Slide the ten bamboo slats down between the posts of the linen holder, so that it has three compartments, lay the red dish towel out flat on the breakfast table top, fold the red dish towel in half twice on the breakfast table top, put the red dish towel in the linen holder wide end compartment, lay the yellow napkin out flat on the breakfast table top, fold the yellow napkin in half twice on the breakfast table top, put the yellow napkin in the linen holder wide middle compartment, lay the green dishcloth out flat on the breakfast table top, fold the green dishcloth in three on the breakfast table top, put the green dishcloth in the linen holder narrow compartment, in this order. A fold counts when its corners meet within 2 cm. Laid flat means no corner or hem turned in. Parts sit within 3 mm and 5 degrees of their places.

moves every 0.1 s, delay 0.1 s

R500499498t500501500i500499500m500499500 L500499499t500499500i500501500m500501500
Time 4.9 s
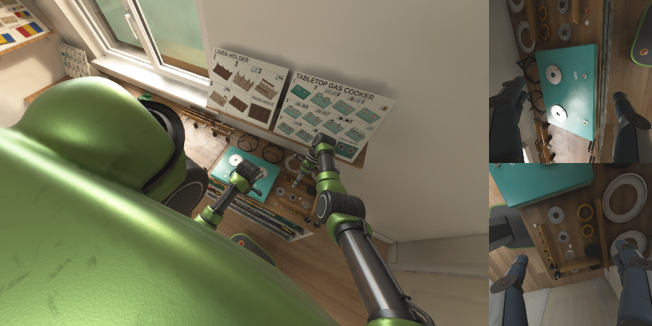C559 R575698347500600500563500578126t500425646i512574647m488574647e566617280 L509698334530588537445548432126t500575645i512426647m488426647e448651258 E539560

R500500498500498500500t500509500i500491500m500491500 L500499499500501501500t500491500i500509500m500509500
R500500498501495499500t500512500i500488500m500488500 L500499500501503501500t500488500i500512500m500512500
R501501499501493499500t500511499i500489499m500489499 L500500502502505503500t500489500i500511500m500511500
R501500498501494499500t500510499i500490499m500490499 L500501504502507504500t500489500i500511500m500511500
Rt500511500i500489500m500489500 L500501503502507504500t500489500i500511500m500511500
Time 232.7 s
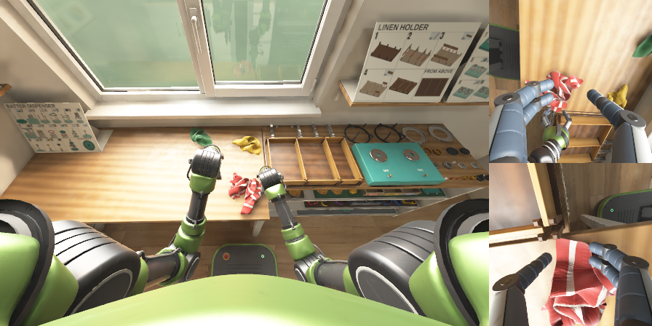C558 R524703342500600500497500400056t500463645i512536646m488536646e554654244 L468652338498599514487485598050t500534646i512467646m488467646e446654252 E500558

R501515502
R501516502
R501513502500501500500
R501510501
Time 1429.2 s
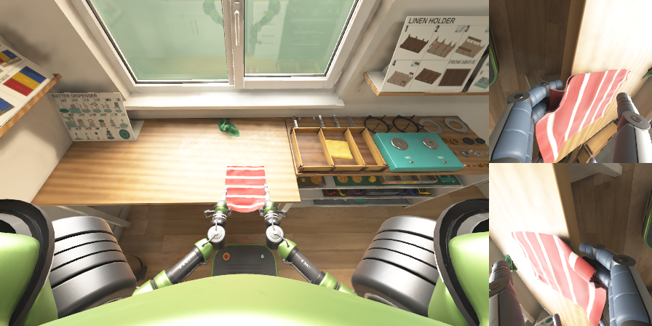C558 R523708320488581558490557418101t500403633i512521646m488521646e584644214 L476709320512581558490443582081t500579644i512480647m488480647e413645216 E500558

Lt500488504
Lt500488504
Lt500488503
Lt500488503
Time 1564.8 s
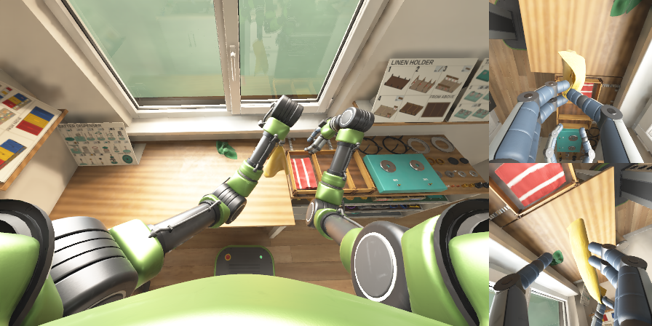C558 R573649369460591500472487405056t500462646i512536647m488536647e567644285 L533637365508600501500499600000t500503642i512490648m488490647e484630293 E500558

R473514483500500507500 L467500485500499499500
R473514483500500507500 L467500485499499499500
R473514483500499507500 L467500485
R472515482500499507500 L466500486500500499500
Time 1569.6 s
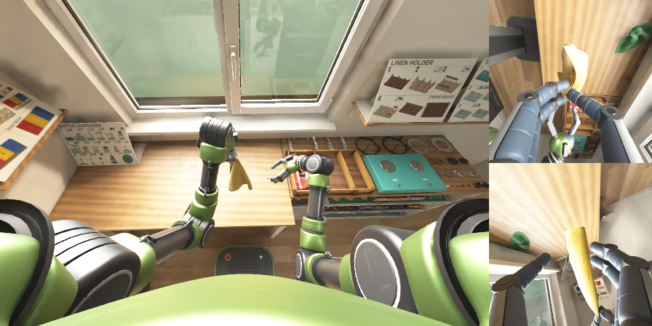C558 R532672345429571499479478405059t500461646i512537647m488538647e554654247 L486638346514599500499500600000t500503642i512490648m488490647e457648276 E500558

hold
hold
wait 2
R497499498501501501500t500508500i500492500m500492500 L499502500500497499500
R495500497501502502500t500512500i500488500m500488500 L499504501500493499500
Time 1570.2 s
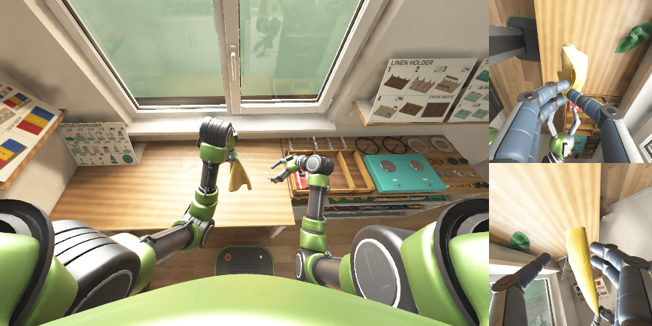C558 R532672345429571499479478405059t500461646i512537647m488538647e554654247 L486638346514599500499500600000t500503642i512490648m488490647e457648276 E500558

R491500496500504504500t500512500i500488500m500488500 L499506502501488498500
R489500495500505505500t500504499i500497499m500497499 L499508503501485498500
R487500494500506507500t500513496i500489497m500490497 L499509504501483497500
R486501493500506507500t500503499i500497499m500497499 L500510505501481497500
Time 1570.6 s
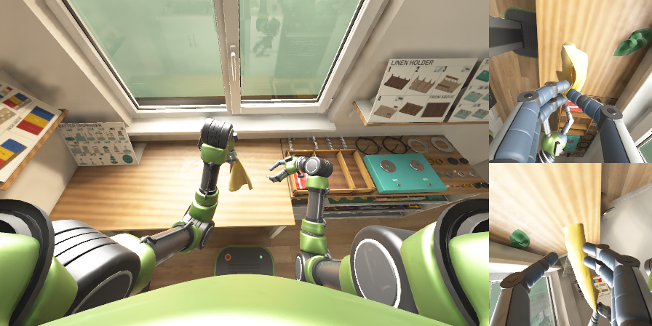C558 R530672344427569502476477405036t500473645i512526647m488527647e554654245 L486640347515599502489500599000t500503642i512490648m488490647e456649275 E500558

R485501494500507507500t500512497i500490498m500491498 L500510505501481498500
R484502495499507507500t500497502i500502501m500501501 L500510505501481498500
R485502496500507507500t500503500i500497500m500498500 L500509505502481498500
R485502496500506507500t500494502i500504502m500503502 L499509505502481498500
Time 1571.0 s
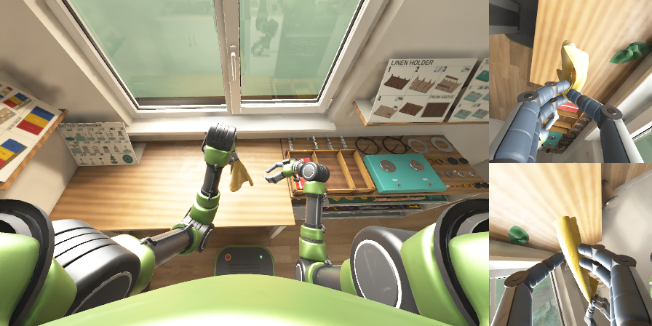C558 R526672343423563507472475407021t500482643i512519645m488520645e553654240 L486643349517598506469499595000t500503642i512490648m488490647e456649273 E500558

R485501496500506507500 L499509505502480498500
R485500495500507507500i500503501 L499509505501481498500
R485501494500507507500 L500510505501481497500
R485501493500507507500 L500510505501481497500
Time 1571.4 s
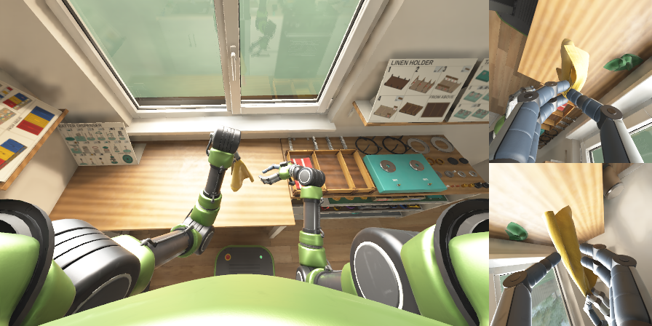C558 R521673342419557512467472410029t500476645i512522647m488523647e553654235 L486646351518598512449499586000t500503642i512490648m488490647e457649272 E500558

R485502493500507507500 L500510504501480497500
R485502493500507507500 L499509504501480498500
R485502493500506507500 L499509504501481498500
R485502494500506507500 L500509504502481498500
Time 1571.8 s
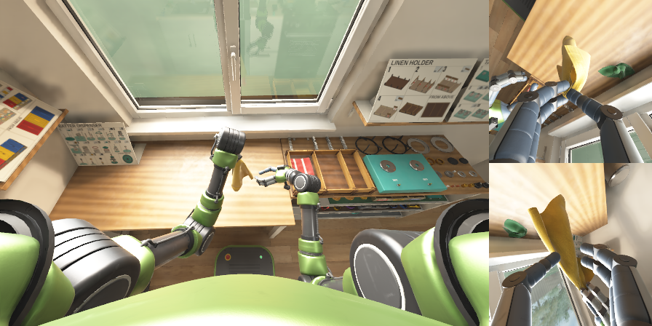C558 R516673341416551518463470412030t500476645i512523647m488523647e553653229 L486650353518597516432500574000t500503642i512490648m488490647e457650272 E500558

R485502494499506507500 L501509504501481498500
R485502495499507507500 L501509504501481498500
R485502495500507507500 L500509505501481497500
R486501495500507507500 L500509505501481497500
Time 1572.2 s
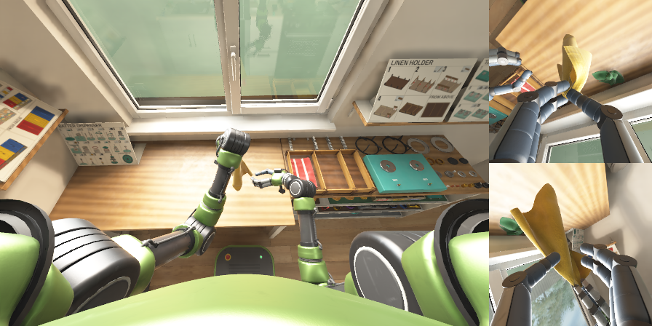C558 R512674339414544524459466415030t500476645i512523647m488523647e554652225 L486653355516596521419501558000t500502642i512490648m488490647e458649272 E500558

R488501495500506506500 L499508504501484498500
R491501496 L500506503501487499500
R494501497500503503500 L500503502501492499500
hold
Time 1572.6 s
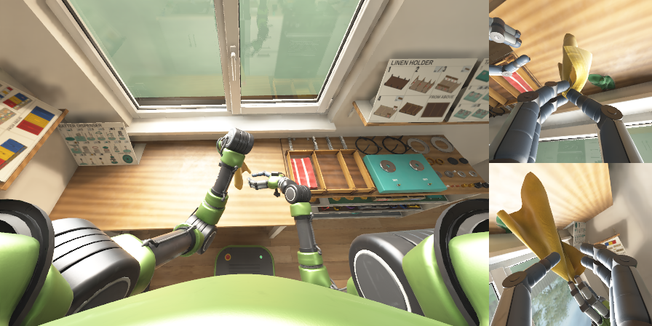C558 R508674338413539530456463418030t500476645i512523647m488523647e556651221 L486656357514596525409503542000t500502642i512490648m488490647e459649273 E500558

hold
hold
hold
hold
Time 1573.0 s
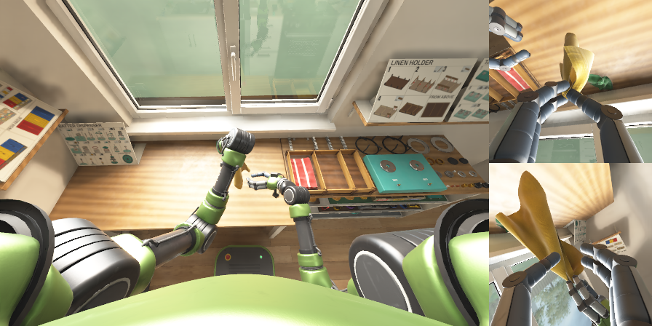C558 R507674338413537531455462419030t500476645i512523647m488523647e556651221 L487656358514596526408503539000t500502642i512490648m488490647e459649273 E500558

hold
hold
hold
hold
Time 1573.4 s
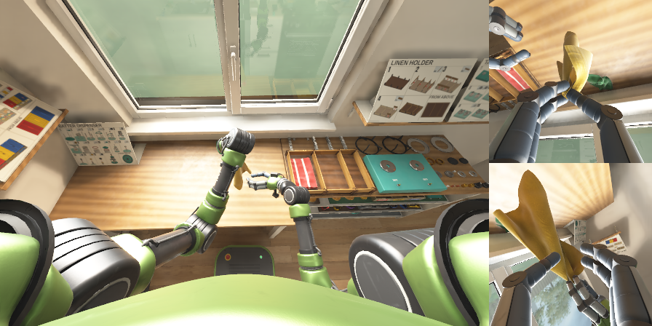C558 R507674338413537531455462419030t500476645i512523647m488523647e556651221 L487656358514596526408503539000t500502642i512490648m488490647e459649273 E500558

hold
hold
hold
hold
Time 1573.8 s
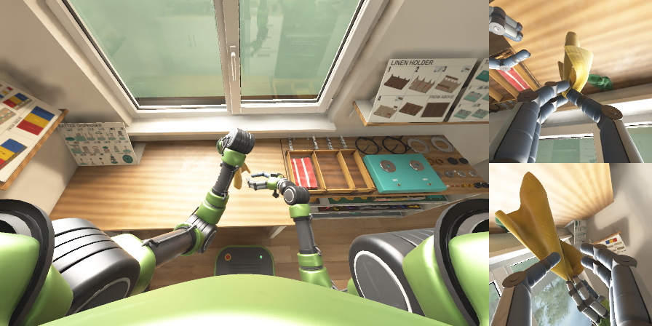C558 R507674338413537531455462419030t500476645i512523647m488523647e556651220 L487656357514596526408503539000t500502642i512490648m488490647e459649273 E500558

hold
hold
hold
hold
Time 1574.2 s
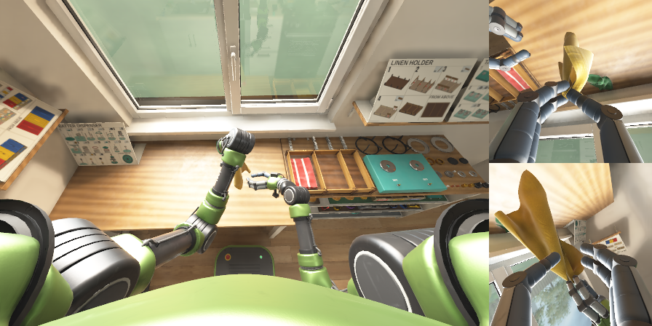C558 R507674338413537531455462419030t500476645i512523647m488523647e556651220 L487656357514596526408503539000t500502642i512490648m488490647e459649273 E500558

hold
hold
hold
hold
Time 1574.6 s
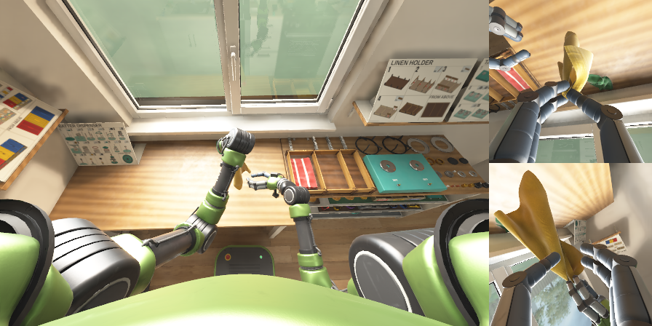C558 R507674338413537531455462419030t500476645i512523647m488523647e556651220 L487656357514596526408503539000t500502642i512490648m488490647e459649273 E500558

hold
R495498500501499499500
R489497500502499499500
R481495502503499499500
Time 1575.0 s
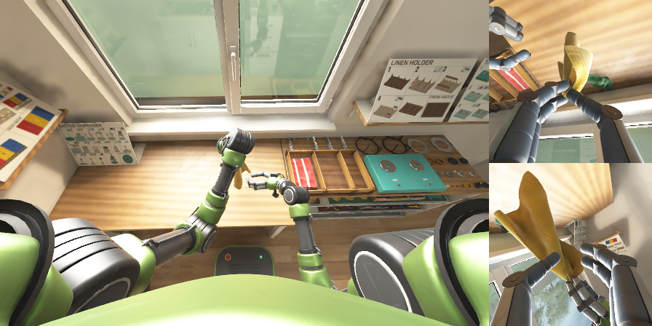C558 R507674338413538531455463419030t500476645i512523647m488523647e556651221 L487656358514596526408503539000t500502642i512490648m488490647e459649273 E500558

R477495504504499499500
R474495505504498499500
R474496504505498498500
R475497504505498498500
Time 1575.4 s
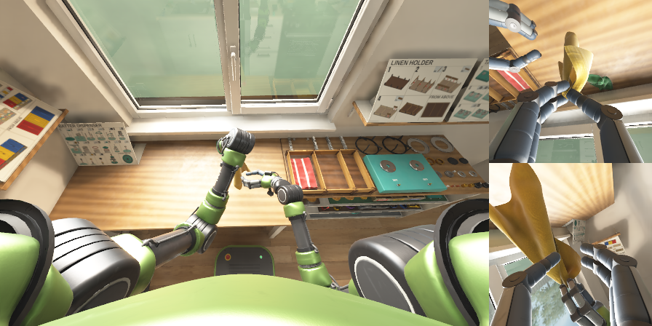C558 R500673340413537531456466417030t500476645i512523647m488523647e558652223 L487656358514596526408503539000t500502642i512490648m488490647e459649273 E500558

R476498503505498498500
R478498504
R480499504
R481501505
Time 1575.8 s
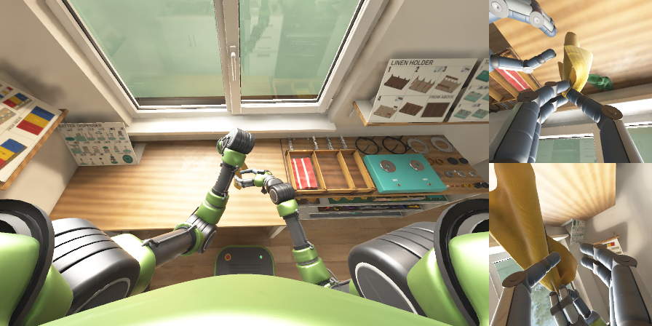C558 R492673341413538531457471414030t500476645i512523647m488523647e560652226 L487656357514596526408503539000t500502642i512490648m488490647e459649273 E500558

R482504505
R483506505
R485508504
R488508503
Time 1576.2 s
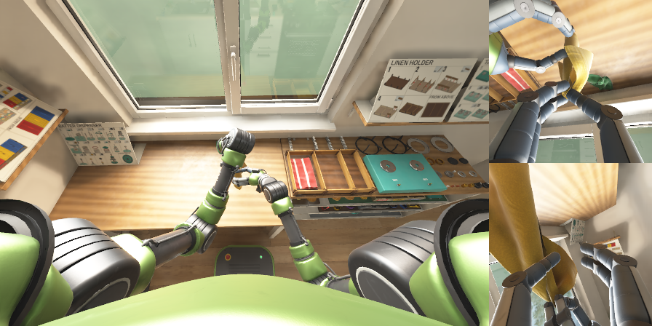C558 R487674343413538531457472414030t500476645i512523647m488523647e560653230 L487656357514596526408503539000t500502642i512490648m488490647e459649273 E500558

R491506503
R494504501
hold
hold
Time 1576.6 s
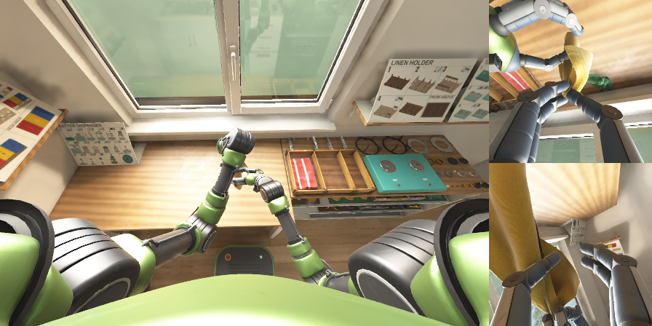C558 R484676344413538531457471414030t500476645i512523647m488523647e559653232 L487656357514596526408503539000t500502642i512490648m488490647e459649273 E500558

hold
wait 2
R499495499500501500500
R498490500500503500500
R497486500500505500500
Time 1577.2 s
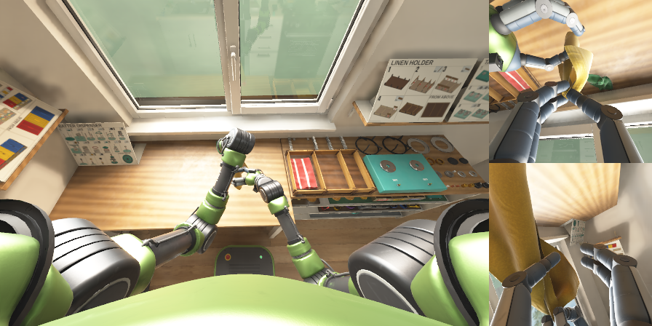C558 R484676344413538531457472414030t500476645i512523647m488523647e559653232 L487656357514596526408503539000t500502642i512490648m488490647e459649273 E500558

R496484500500506500500
R496484500500506500500
R496483500500505500500
R496483501500505500500
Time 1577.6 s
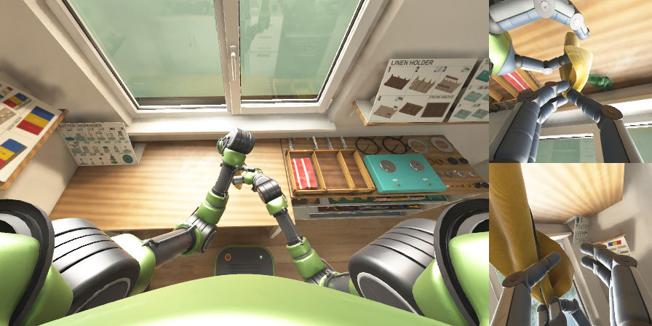C558 R483671345415538536452471417030t500476645i512523647m488523647e560653233 L487656357514596526408503539000t500502642i512490648m488490647e459649273 E500558

R496483500500505500500
R497487500
hold
hold
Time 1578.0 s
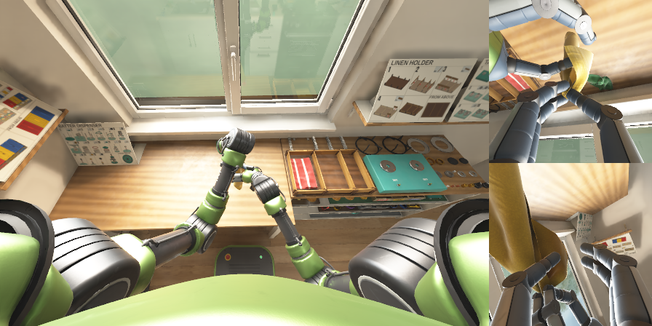C558 R482667345417538540448471420030t500476645i512523647m488523647e560653233 L487656357514596526408503539000t500502642i512490648m488490647e459649273 E500558

hold
hold
R501501501t500503500i500495500m500496500
R502502502t500504500m500495500
R502502502t500504500i500495500m500495500
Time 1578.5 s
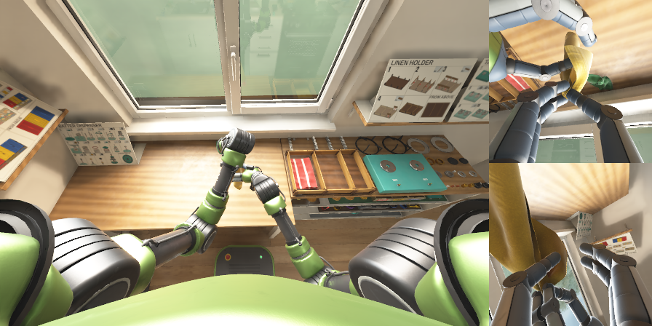C558 R482666345417538541448471420027t500477645i512521647m488521647e560653234 L487656357514596526408503539000t500502642i512490648m488490647e459649273 E500558

Rt500504500i500495500m500495500
Rt500504500i500495500m500495500
Rt500504500i500495500m500495500
Rt500504500i500494500m500495500
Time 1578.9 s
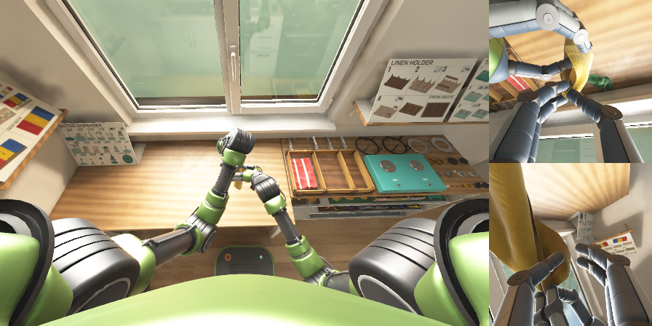C558 R482667346417538541448471420016t500482645i512515647m488515647e560654234 L487656357514596526408503539000t500502642i512490648m488490647e459649273 E500558

Rt500504500i500494500m500495500
Rt500504501i500494500m500495500
Rt500504501i500494500m500494500
Rt500505500i500495500m500494500
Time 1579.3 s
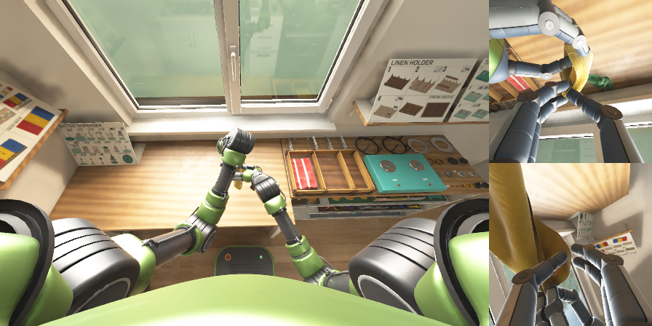C558 R482667346417538541448471420005t500487646i512508647m488510647e560654234 L487656357514596526408503539000t500502642i512490648m488490647e459649273 E500558

Rt500506500i500494500m500494500
Rt500506500i500494500m500494500
Rt500506500m500495500
R500500499t500507499i500496499
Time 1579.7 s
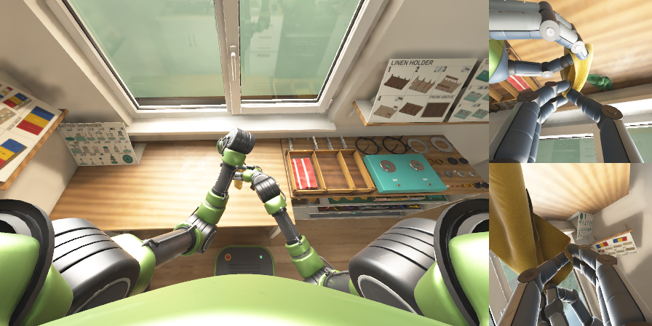C558 R482667346417538541448471420000t500491647i512504648m488505648e560654234 L487656357514596526408503539000t500502642i512490648m488490647e459649273 E500558

Rt500512494i500489495m500490495
Rt500523487i500481490m500480490
Rt500532478i500473484m500473484
Ri500474484m500473484
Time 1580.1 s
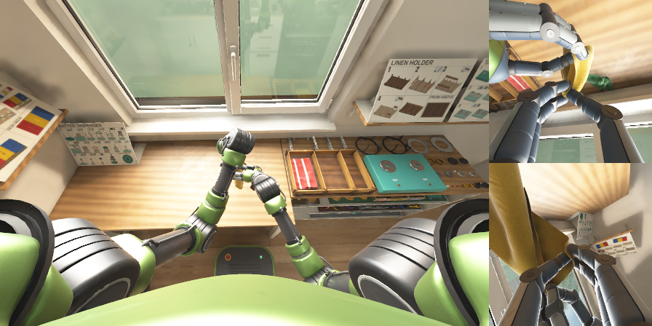C558 R482667346417538541448471420000t500494646i512503648m488504648e560654234 L487656357514596526408503539000t500502642i512490648m488490647e459649273 E500558

hold
Rt500530480
hold
hold
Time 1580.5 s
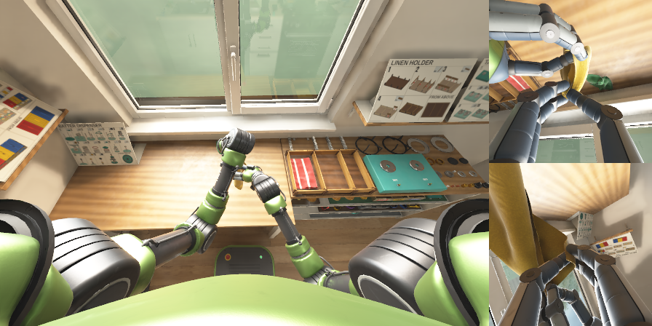C558 R482667346417538541448471420000t500495645i512502647m488503647e560654234 L487656357514596526408503539000t500502642i512490648m488490647e459649273 E500558

hold
hold
hold
hold
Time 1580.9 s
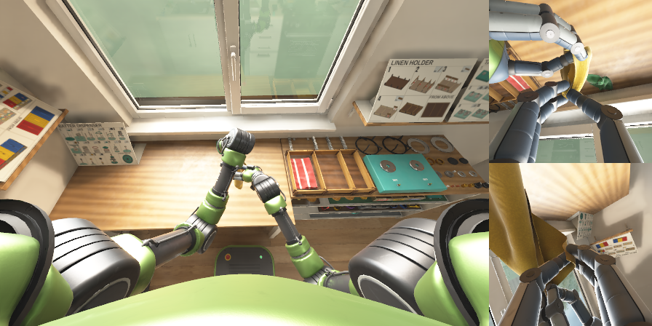C558 R482667346417538541448471420000t500495645i512502647m488503647e560654234 L487656357514596526408503539000t500502642i512490648m488490647e459649273 E500558

hold
hold
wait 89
L499498499t500515504i500495499m500495499
L499496499t500527504i500485499m500485499
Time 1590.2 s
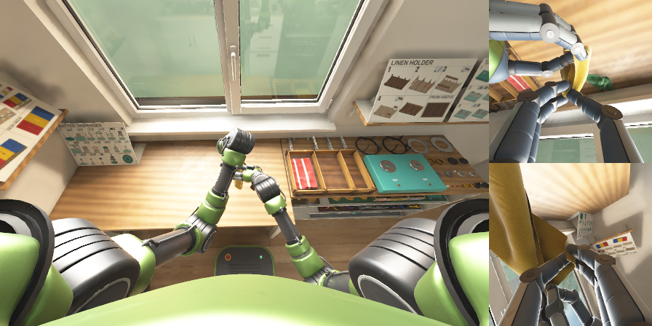C558 R482667346417538541448471420000t500495645i512502647m488503647e560654234 L487656357514596526408503539000t500502642i512490648m488490647e459649273 E500558

R501499498 L499494501t500526503i500485499m500485499
L498493502500501500500t500511500i500491500m500491500
R502498497500499499500 L495493503500504500500t500500499
R503498497500498498500 L491493503500507500500
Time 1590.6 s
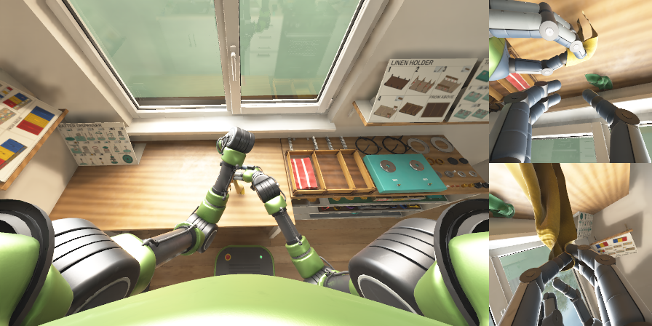C558 R483667346417538541448471420000t500495645i512502647m488503647e560653234 L486655358514596526408503539034t500528646i512477646m488477646e460648274 E500558

R505497497499497496500 L485493504500509500500t500497500i500501500
R508496498498495495500 L478494504500511499500
R510495499498494494500 L471494505499512499500
R512494499497494494500 L465495506499513499500
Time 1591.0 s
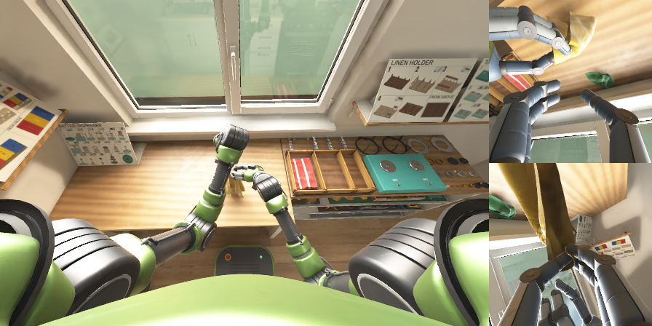C558 R484666345417541538449472419000t500495645i512502647m488503647e559654234 L483653359516596524412503547030t500524645i512477647m488477647e458649274 E500558

R514493498498494493500 L462496507499513499500
R516492497497494493500 L461497506500513499500
R517492497498494493500 L466497505500513499500
R516491497498494494500 L471498504500513498500
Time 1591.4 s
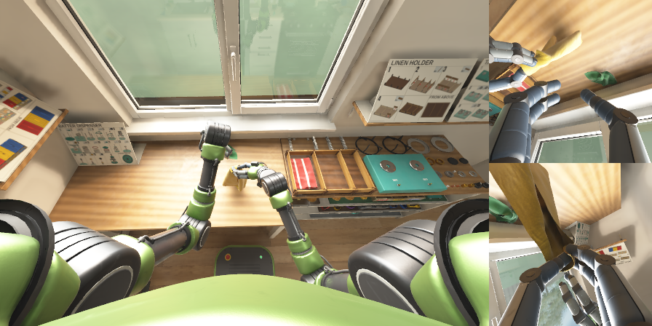C558 R489665345418548531453473416000t500495645i512502647m488503647e558654235 L472652361521596520419505559030t500524646i512477647m488477647e453649274 E500558

R516490497498493492500 L478500502501512496500
R516488498499492490500 L482503499501511493500
R516485499499491489500 L484508495502510491500
R516484499500490488500 L485513490502510489500
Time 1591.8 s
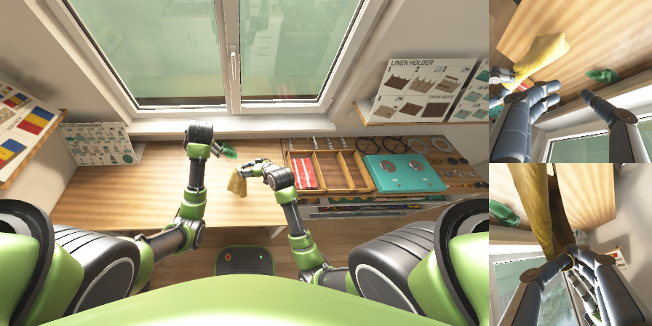C558 R494662344420555524457475413000t500495645i512502647m488503647e556654237 L464652363527595517428508569030t500524646i512477647m488477647e449650274 E500558

R516481499500490488500 L486517486502510489500
R516480499500490487500 L487520482502510488500
R516478500500491487500 L487523480502510488500
R517478501500491487500 L488526480502509488500
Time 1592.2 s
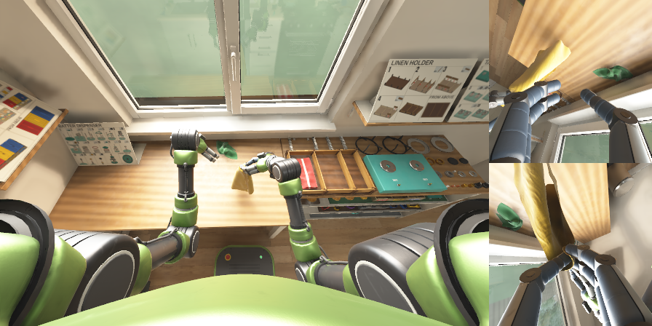C558 R499657344426565516463480409000t500495645i512501647m488503648e554654244 L460656359540591515438515577030t500524646i512477647m488477647e445652266 E500558

R517477501500491487500 L489528480503509488500
R516478501500490487500 L491529480503509488500
R515480501500490487500 L493529481503509488500
R514482501500491488500 L495529481503508487500
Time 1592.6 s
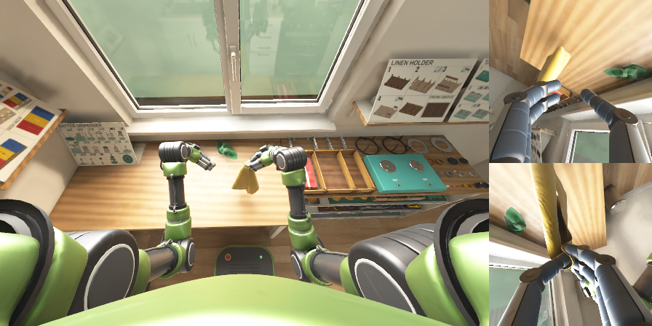C558 R505650345434575509470485406000t500495645i512501647m488503648e552654253 L456665353553584512448520583030t500524646i512477647m488477647e443654255 E500558

R513484500500492489500i500476486 L499528481504505487500
R512486500500493489500 L503528479505501486500
R511487499501494490500 L509527478506499486500
R510488499501494490500 L514528478507498485500
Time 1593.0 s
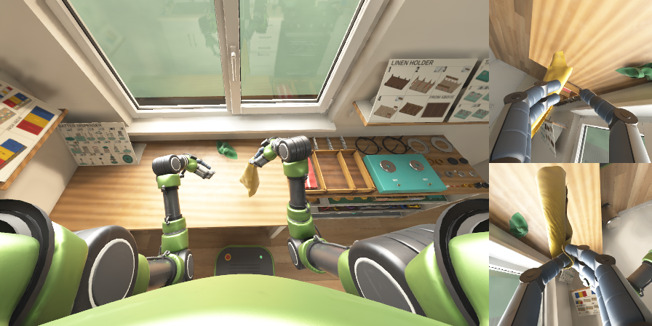C558 R509645345444583504477489403000t500495645i512501646m488503648e550653261 L456674347565575511457524587030t500524646i512477647m488477647e443654245 E500558

R509488499501494491500 L520529478507498485500
R509488500501494490500 L525531477507498485500
R509489500501494490500 L530532477506497485500
R508490500501494490500 L532531477506497485500
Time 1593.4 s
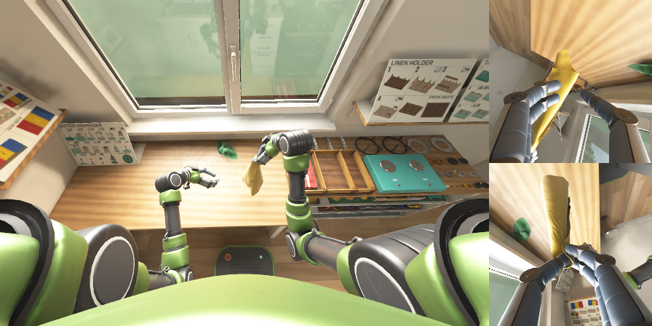C558 R512642345452588501482492402000t500495645i512501646m488503648e549652267 L461683341576563517460524588030t500524646i512477647m488477647e447654233 E500558

R506492500501495492500 L529527480505498487500
R505494499501496494500 L523522483505498489500
R503496499500498496500 L514515489
L507508493
